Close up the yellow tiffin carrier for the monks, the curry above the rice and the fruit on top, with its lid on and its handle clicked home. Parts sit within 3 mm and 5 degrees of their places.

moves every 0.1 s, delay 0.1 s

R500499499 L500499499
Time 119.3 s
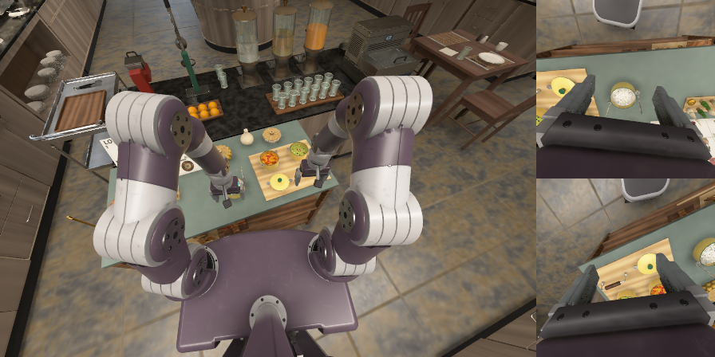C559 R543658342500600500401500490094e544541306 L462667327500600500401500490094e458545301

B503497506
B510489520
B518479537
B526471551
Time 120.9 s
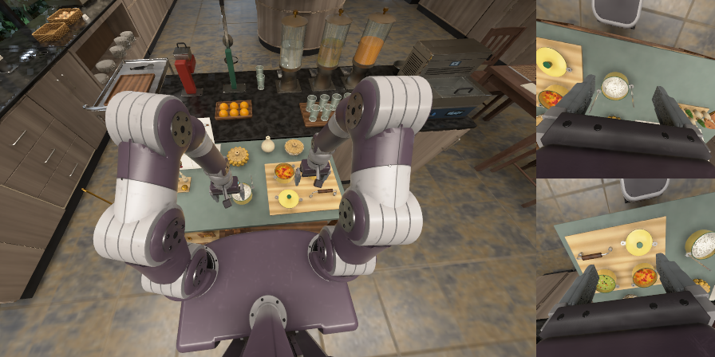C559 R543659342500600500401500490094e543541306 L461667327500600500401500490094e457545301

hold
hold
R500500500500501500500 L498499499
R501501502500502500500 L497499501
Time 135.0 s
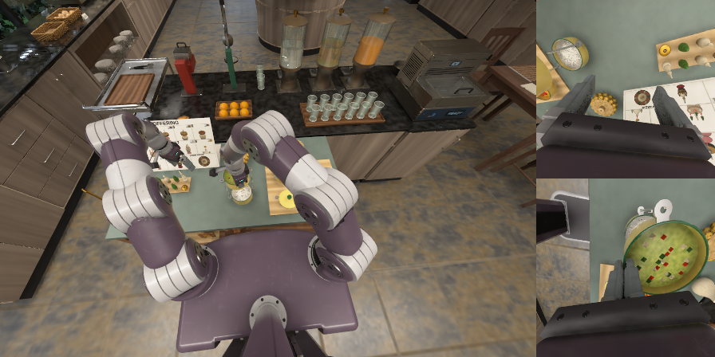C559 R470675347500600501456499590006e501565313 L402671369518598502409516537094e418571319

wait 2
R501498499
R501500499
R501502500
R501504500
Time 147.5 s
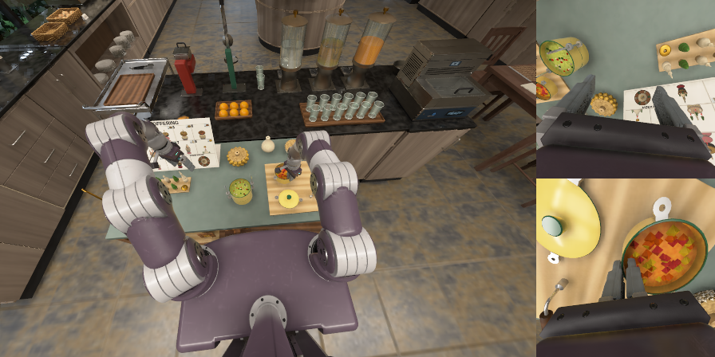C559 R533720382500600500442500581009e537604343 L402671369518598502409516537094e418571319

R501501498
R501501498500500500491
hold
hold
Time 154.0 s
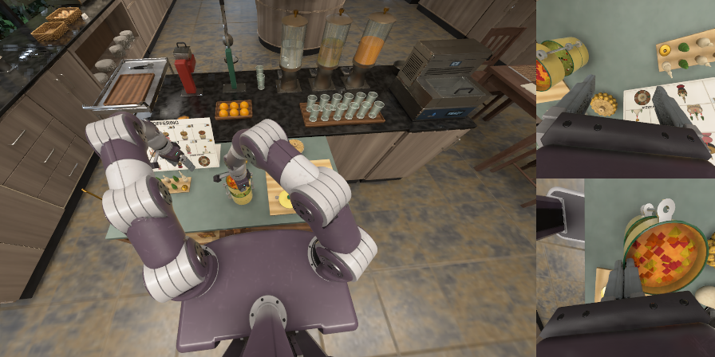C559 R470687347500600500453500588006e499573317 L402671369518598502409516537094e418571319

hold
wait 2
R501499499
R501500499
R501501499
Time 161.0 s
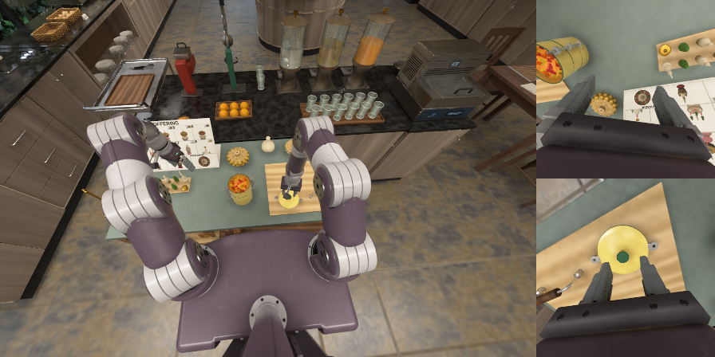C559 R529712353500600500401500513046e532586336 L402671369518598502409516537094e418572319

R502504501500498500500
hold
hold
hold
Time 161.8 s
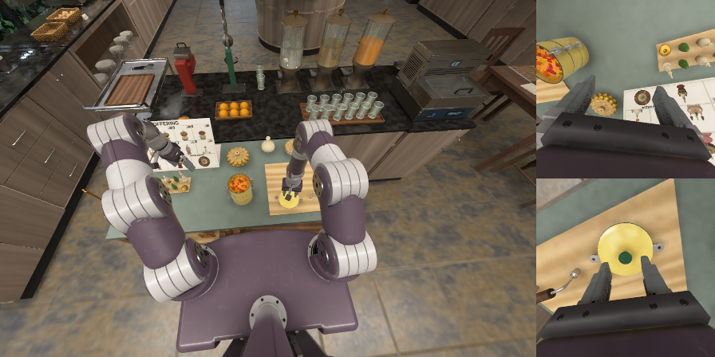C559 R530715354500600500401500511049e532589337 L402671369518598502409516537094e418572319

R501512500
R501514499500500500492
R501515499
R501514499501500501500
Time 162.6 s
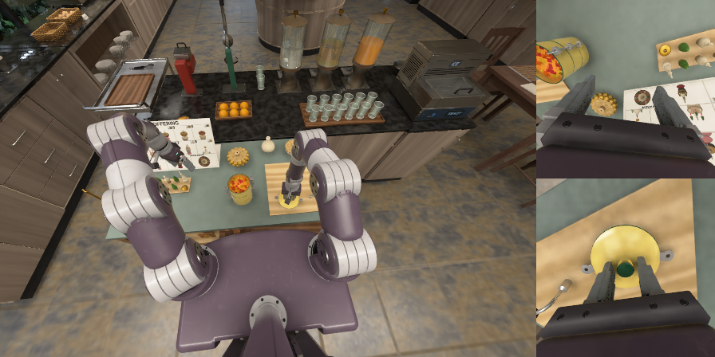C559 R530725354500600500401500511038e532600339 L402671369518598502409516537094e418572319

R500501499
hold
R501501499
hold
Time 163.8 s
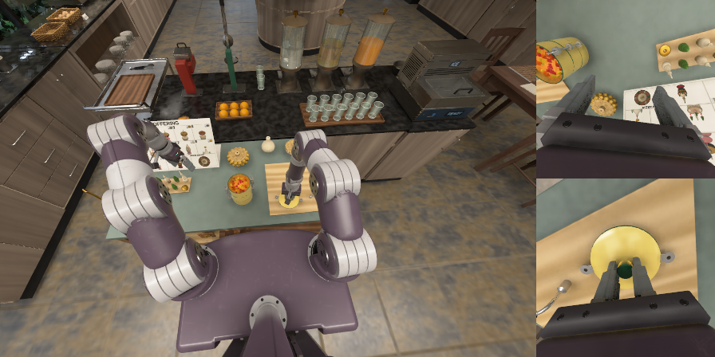C559 R530725354500600501401500511024e533600340 L402672369518598502409516537094e418572319

R501499499
R501497499
R501492499500500500500
R501487499
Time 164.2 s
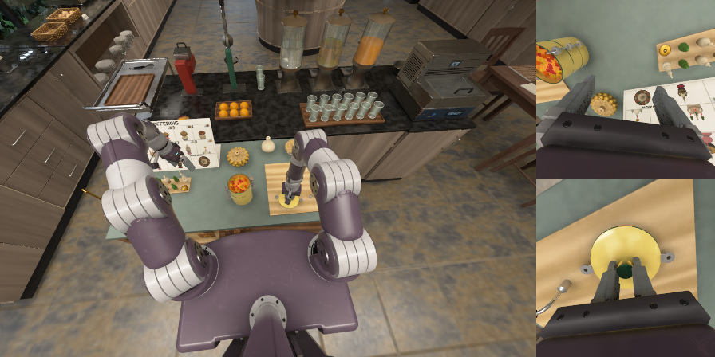C559 R530724354500600501401500511024e532598339 L402671369518598502409516537094e418572319

R500482499
R499477499
R499473499
R500469498
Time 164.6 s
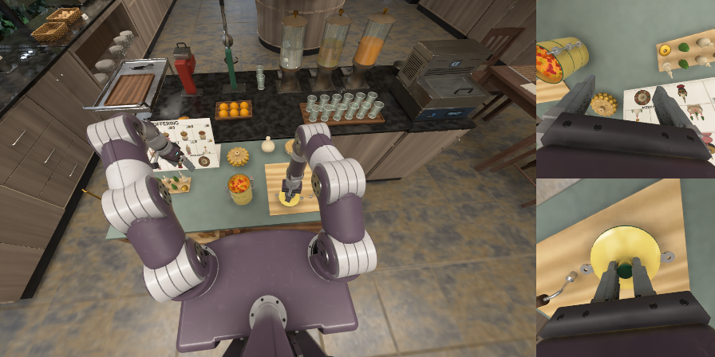C559 R529713354500600501401500511024e532589337 L402671369518598502409516537094e418572319

R498465499499496500500
R496461500499493500500
R494458501500491500500
R491457500500491500500
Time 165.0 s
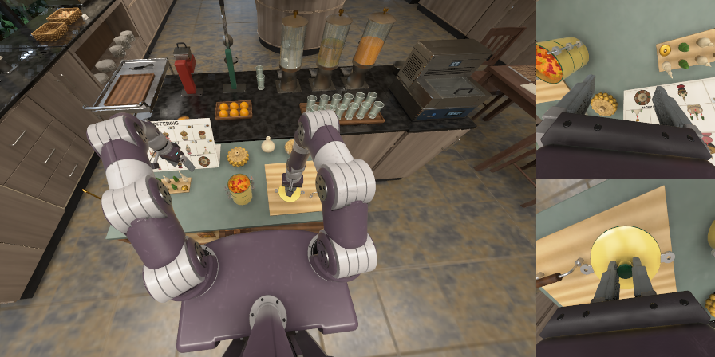C559 R528698354500600501400500502024e532574332 L402671369518598502409516537094e418572319

R486459501499491500500
R482462501499491500500
R476466501500490500500
R470469501500490500500
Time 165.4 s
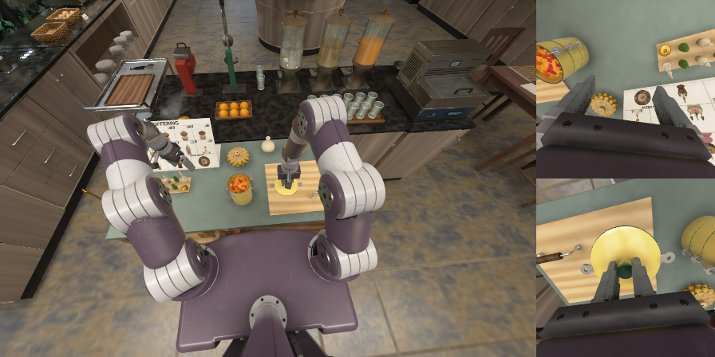C559 R520682355500600501401500489024e528562325 L402671369518598502409516537094e418572319

R465475502499491500500
R462481503499491501500
R460487503500490501500
R458492504500490501500
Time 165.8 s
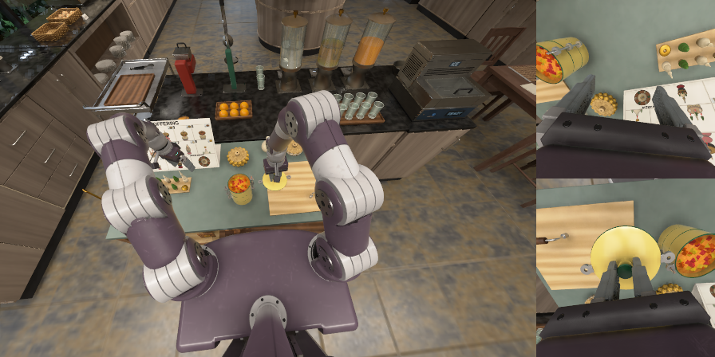C559 R502673356501600500404501473024e520558320 L402671369518598502409516537094e418572319

R457497503500491501500
R457501502500491501500
R459504501501491501500
R461506501501491501500
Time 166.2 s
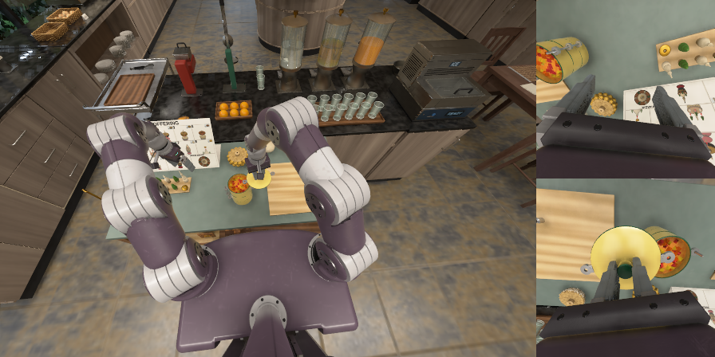C559 R486674357500600500407500462024e510563320 L402672369518598502409516537094e418572319

R466507502500493501500
R470507503500494501500
R474506503
R478506502
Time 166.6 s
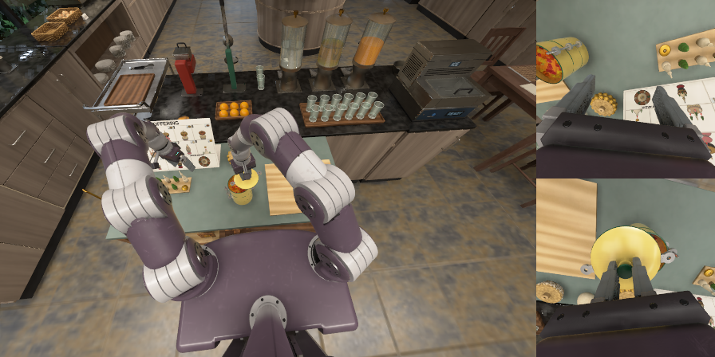C559 R471677359500600500411500454024e503570320 L402672369518598502409516537094e418572319

R482505501
R486504501
R491503501
R496501500
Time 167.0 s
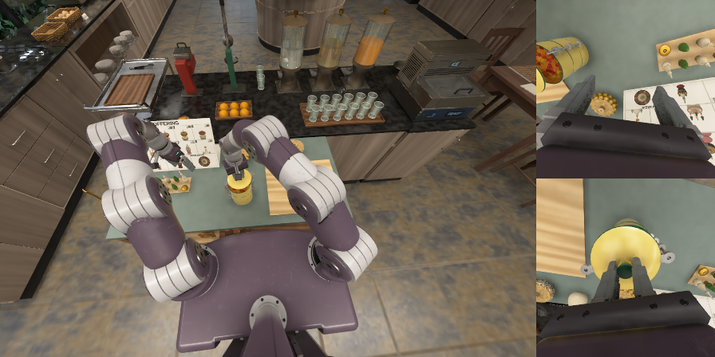C559 R465679359500600500411500454024e499574321 L402672369518598502409516537094e418572319

R499499500
hold
R501499499
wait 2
R500499499
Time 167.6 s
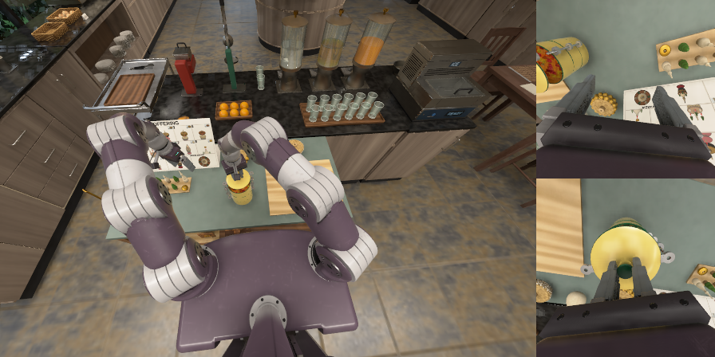C559 R465679360499600501411500454024e499575321 L402672369518598502409516537094e418572319

R500500499
R500502499500500499500
R500503499
R499504500
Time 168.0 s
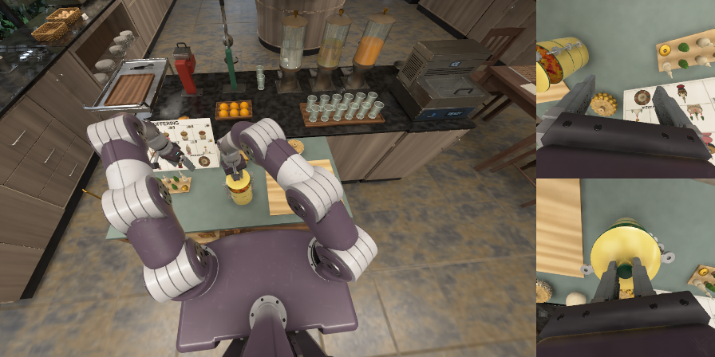C559 R464681360501600500411501455024e498576321 L402672369518598502409516537094e418572319

R500506500501501500500
R501506499
R501505499
R501502499
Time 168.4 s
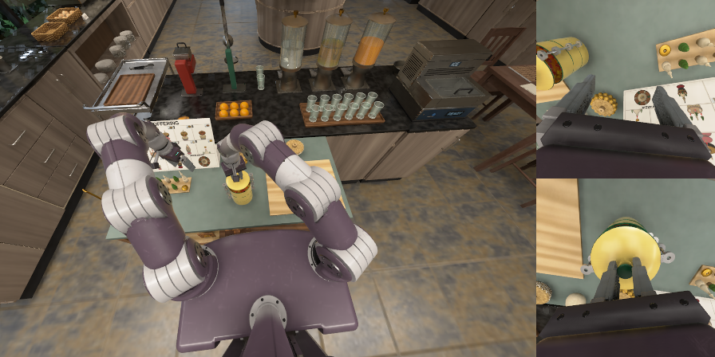C559 R464684360501600501411501455024e497578321 L402672369518598502409516537094e418572319

R501501499
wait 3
R502499499
hold
R502500499
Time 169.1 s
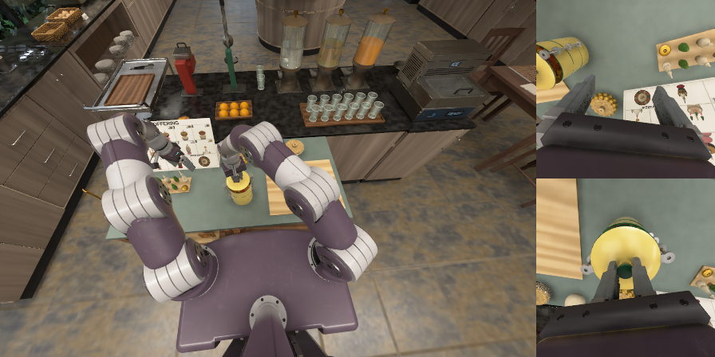C559 R464684360501600501411501455024e497579321 L402672369518598502409516537094e418572319

R502502499
R501503499
R501504499
R501504499
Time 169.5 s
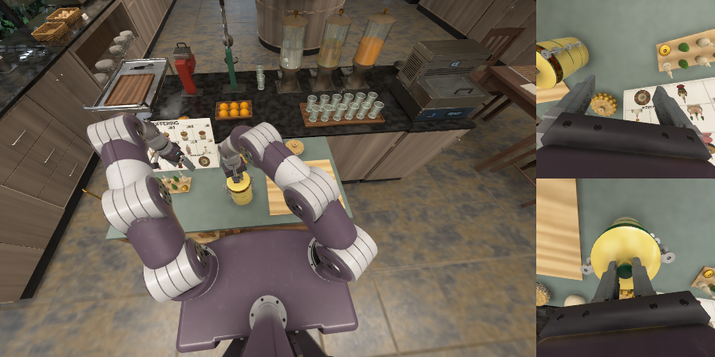C559 R464686360501600501411501455024e497580322 L402672369518598502409516537094e418572319

R501504499
R501504499
R502505499
R502505499
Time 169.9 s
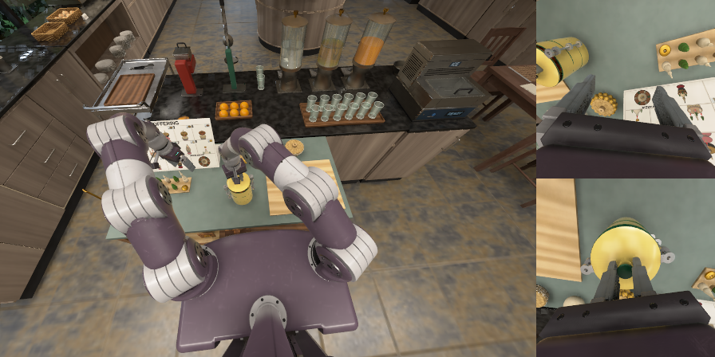C559 R464689360501600501411501455024e497582322 L402671369518598502409516537094e418572319

R501505499
R501503499
R501502499
hold
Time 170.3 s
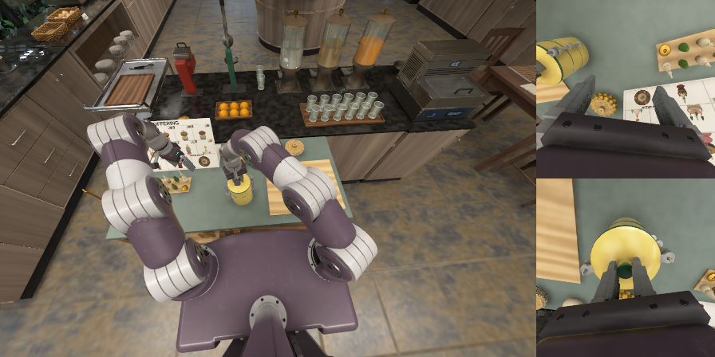C559 R464690360501600501411501455024e496583323 L402672369518598502409516537094e418572319

R501501499
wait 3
R501502499
hold
R501503499
hold
R501504499
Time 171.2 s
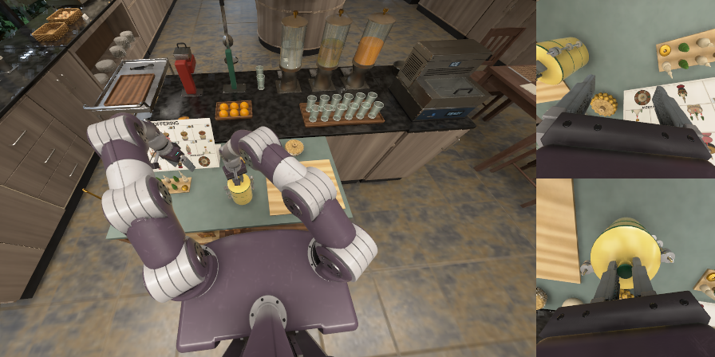C559 R464691361501600501411501455024e496584323 L402671369518598502409516537094e418572320

hold
hold
R501504499500500499514
R501504499500500499506
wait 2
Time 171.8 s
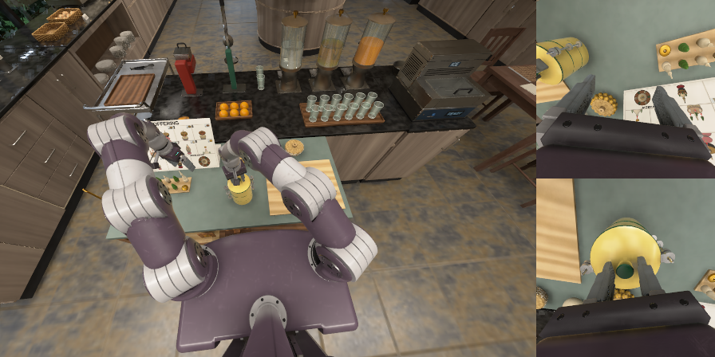C559 R464691361502600501411502455030e496584323 L402672369518598502409516537094e418572320

hold
R502502498
R502502498500500501512
R502501498
R502500498
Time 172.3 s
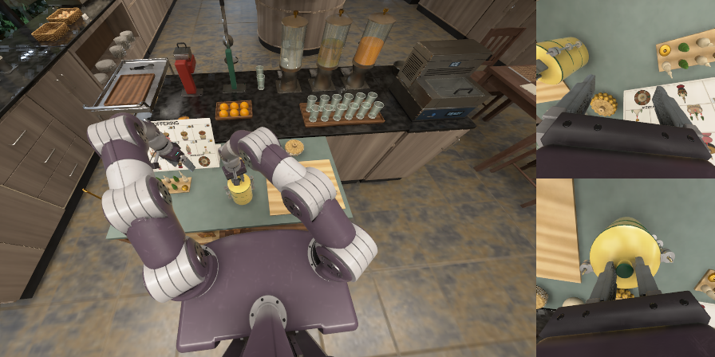C559 R464691360501600502411502455042e496584323 L402672369518598502409516537094e418572319

R502498498
R502494498
R502490499
R501488499
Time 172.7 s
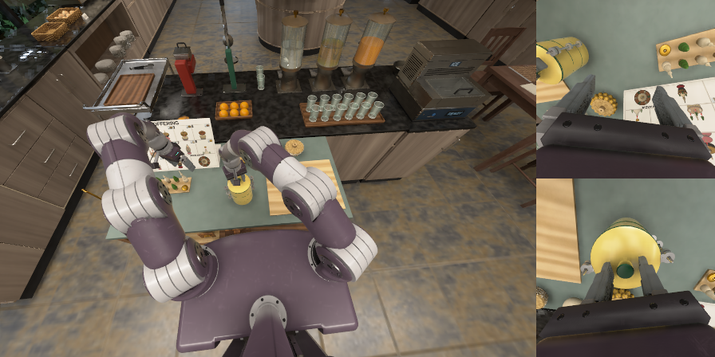C559 R464689360501600501411502455042e496582322 L402671369518598502409516537094e418572319

R501488498
R500487498
R501487499
R501490500
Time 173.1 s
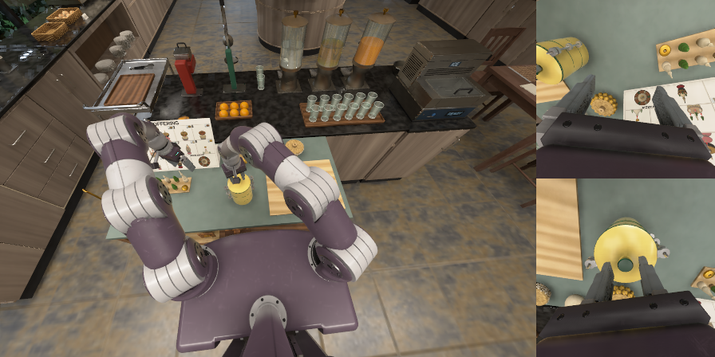C559 R464684360501600502411502455042e497578321 L402671369518598502409516537094e418572319

hold
R501498499
hold
hold
R503499499
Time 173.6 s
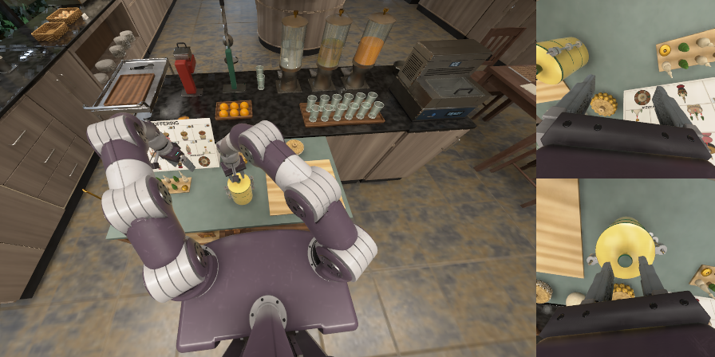C559 R464682360501600501411502455042e497577321 L402671369518598502409516537094e418572319

R505498499500501500500
R508496498500503500500
R512495497500505500500
R516496498500507500500
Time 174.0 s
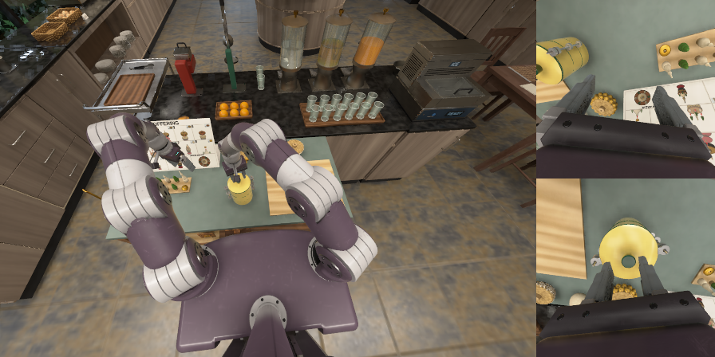C559 R467681360501600501409502459042e499575321 L402672369518598502409516537094e418572319

R519497498500509500500
R523497497500510500500
R527496496500511500500
R531497497500514500500
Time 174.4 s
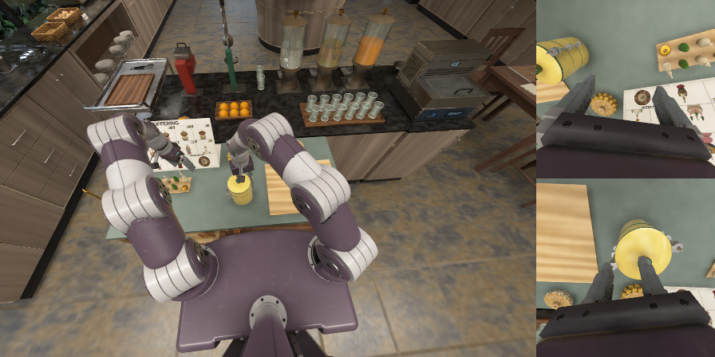C559 R478680359501600501403501476042e504571321 L402672369518598502409516537094e418572319

R534497497500516500500
R538499497500517500500
R541500498500518500500
R543500498500518500500
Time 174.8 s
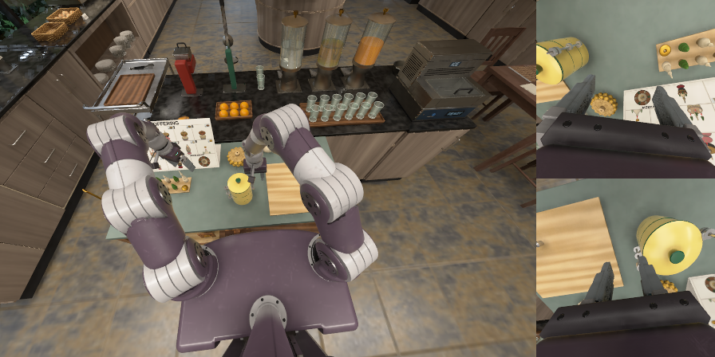C559 R492680358501600501400501498042e512566322 L402671369518598502409516537094e418572319

R543500498500518500500
R542501499500518500500
R541502499499519499500
R541503499500519499500
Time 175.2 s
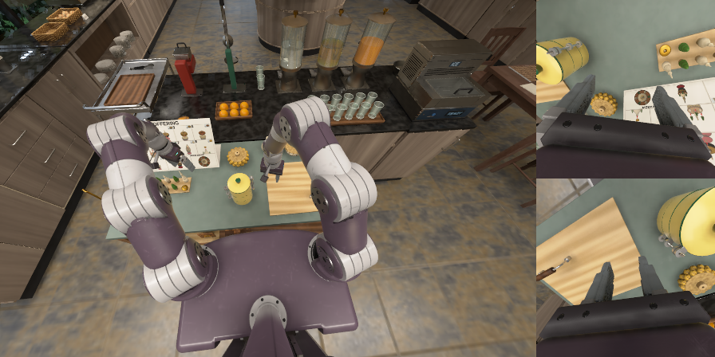C559 R509681358500600500403500526042e522563325 L402671369518598502409516537094e418572319

R541504498500518499500
R541505497500518500500
R541506497500519500500
R541507498500519500500
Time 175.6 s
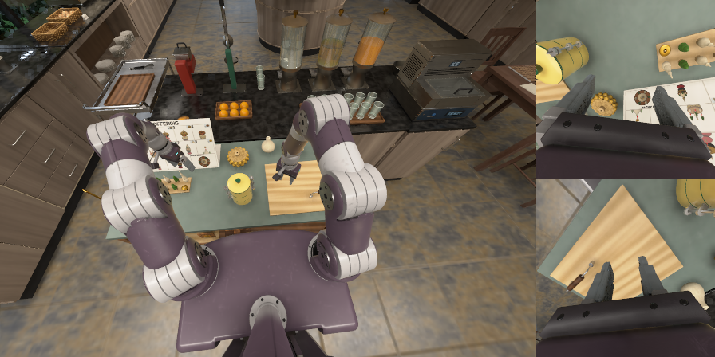C559 R527683357500600500415500552042e533563327 L402671369518598502409516537094e418572319

R541508498500518499500
R541508499500518499500
R541509499500519500500
R540510500500519500500
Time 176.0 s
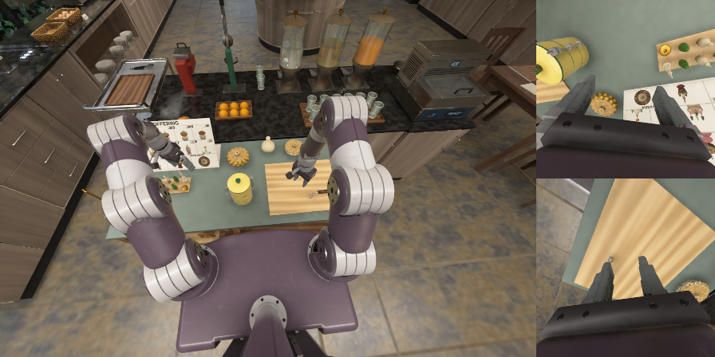C559 R544687357500600500433500574042e545566329 L402671369518598502409516537094e418572319

R539512500500518499500
R539515499500518499500
R538516500501518499500
R536516500501518499500
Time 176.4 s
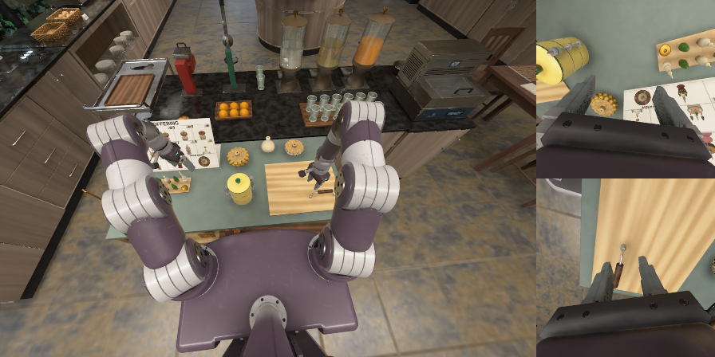C559 R562694357500600500458500591042e556571331 L402671369518598502409516537094e418572319

R533516502500516499500
R528515501500514500500
R524515500501512500500
R519514501501510499500
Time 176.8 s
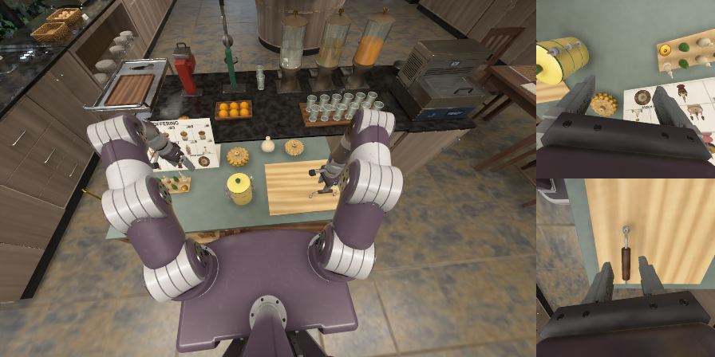C559 R573700358499600500476500597042e565578332 L402671369518598502409516537094e417572319

R514512501500509499500
R510511501500507499500
R507509500500506500500
R504506500501504500500
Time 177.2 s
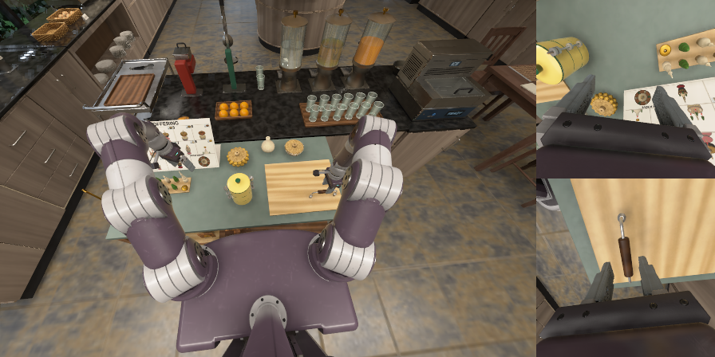C559 R578706358499600499488500599042e569583333 L402671369518598502409516537094e417572319

R503504500501502500500
hold
hold
hold
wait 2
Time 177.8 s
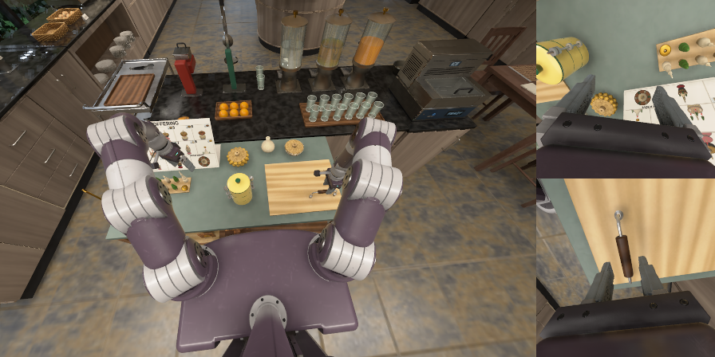C559 R578707359500600500489500599042e569585334 L402671369518598502409516537094e417572319

R499499499
hold
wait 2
R500501499
R500503499500500500503
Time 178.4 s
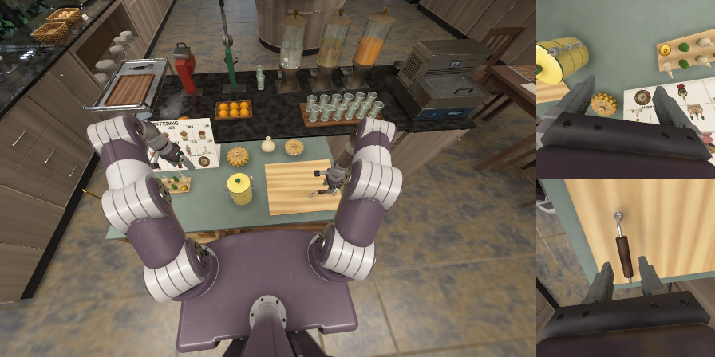C559 R578707359500600500489500599042e569585334 L402671369518598502409516537094e417572319

R500505499
R500508499500501500494
R500512499
R500515499500500499497
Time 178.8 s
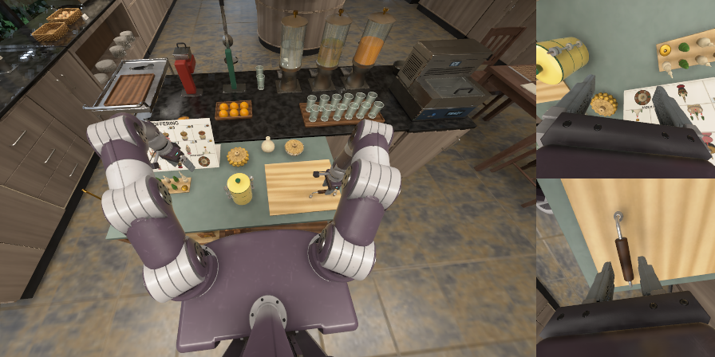C559 R578711359500600500490500600039e570588335 L402671369518598502409516537094e417572319

R500516498
R500515499
R500512499
R500510499501500500497
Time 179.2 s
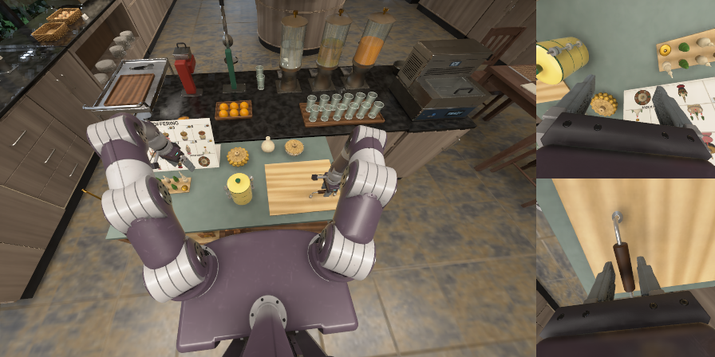C559 R578718359500600500490500599037e570595336 L402671369518598502409516537094e417572319

R500506498500500500507
R500503499500500500500
hold
hold
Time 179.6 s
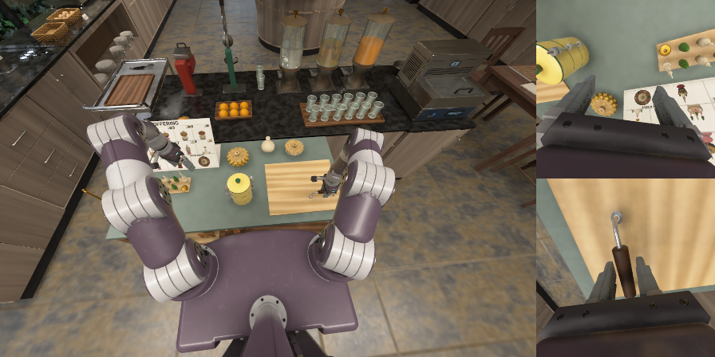C559 R578720359500600500490500600034e570597336 L402671369518598502409516537094e417572319

R500499499500500500492
hold
hold
hold
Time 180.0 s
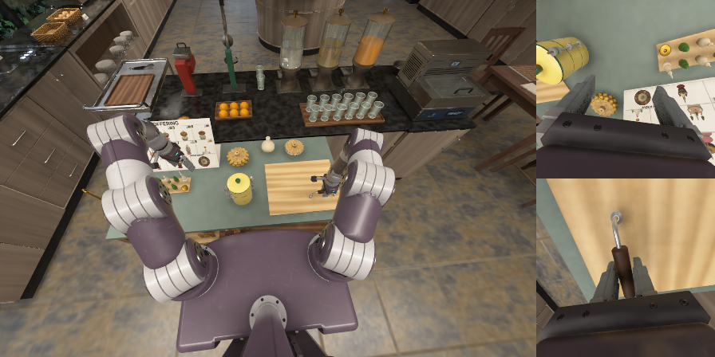C559 R578720359500600500490500600026e570597336 L402671369518598502409516537094e417572319

R500499499500500500494
hold
R500499499501500500497
R501499499501500500490
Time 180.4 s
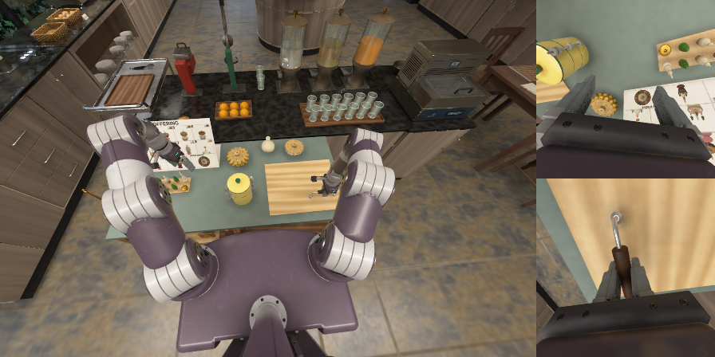C559 R578720359500600500490500600020e570597336 L402671369518598502409516537094e417572319

R501499499500500500490
R500499499500500500490
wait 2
R500498499
R500495499
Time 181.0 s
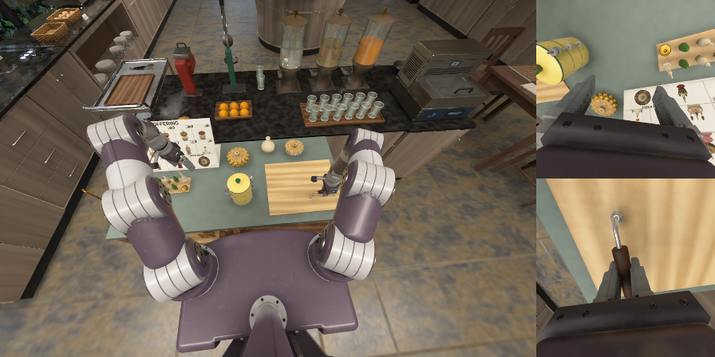C559 R578720359500600500490500600020e570596336 L402671369518598502409516537094e417572319

R500492499
R500490499
R500487499
R499484499
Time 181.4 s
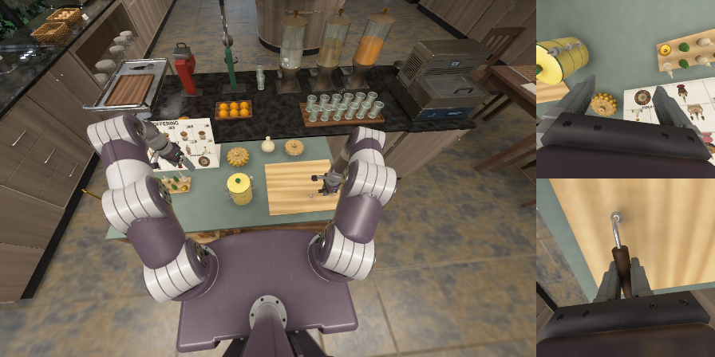C559 R578716359500600500490500599020e570593335 L402671369518598502409516537094e417572319

R498480499
R498477499
R496474499
R494471499
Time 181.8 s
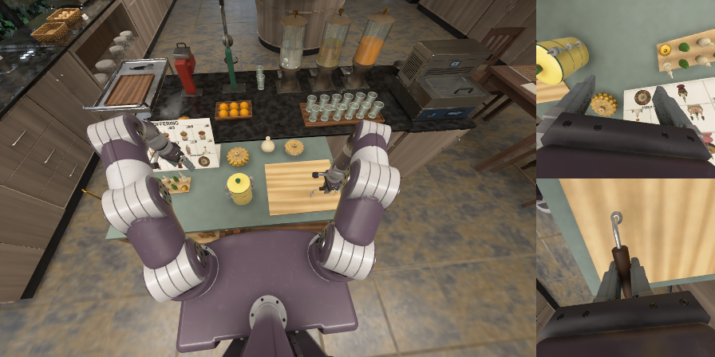C559 R577706359501600501490500599020e568584334 L402671369518598502409516537094e417572319

R491468499
R488466500499499500500
R484463500499497500500
R481463500500496501500
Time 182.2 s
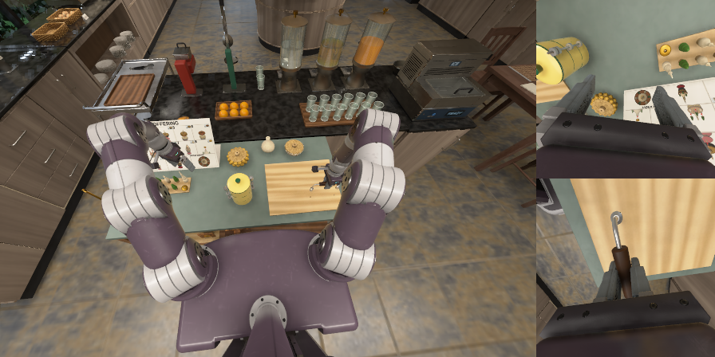C559 R573694359501600500489500599020e563571330 L402671369518598502409516537094e417572319

R475465499500496501500
R471468499499496501500
R467471499499496500500
R465474500500496500500
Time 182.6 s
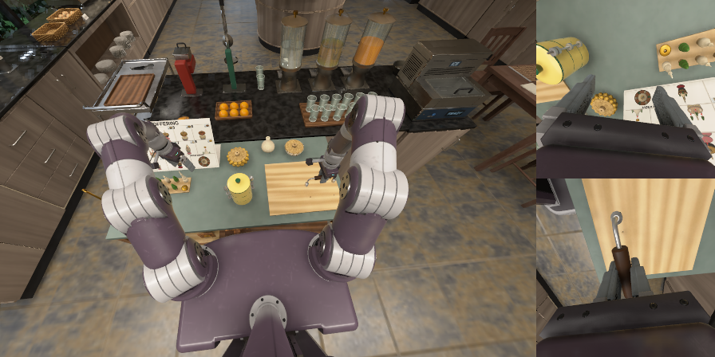C559 R562679359501600500483500599020e554560325 L402671369518598502409516537094e418572319

R462479500500496501500
R460484499499496501500
R459487500500496501500
R458488500500496501500
